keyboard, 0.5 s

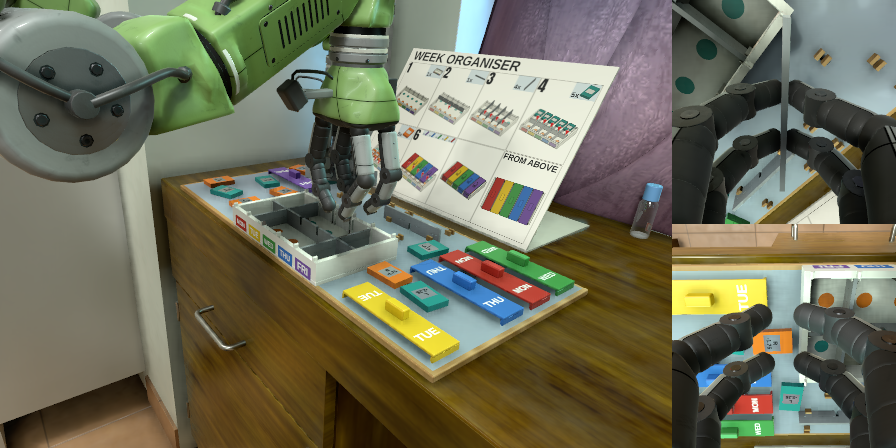R 23 188 511, 0 100 0, -61 0 79, 13, tips 18 -15 147, 18 14 146, -18 14 146, -18 -15 147. L 18 223 751, 1 100 1, 27 -1 96, 0, tips 18 7 145, 18 -7 146, -18 -7 146, -18 7 146. Base. Camera 309, 2 39 92, 100 -4 0

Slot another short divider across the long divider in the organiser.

R> d2 f4 s17 x1 L> a49 f9 s81 q45
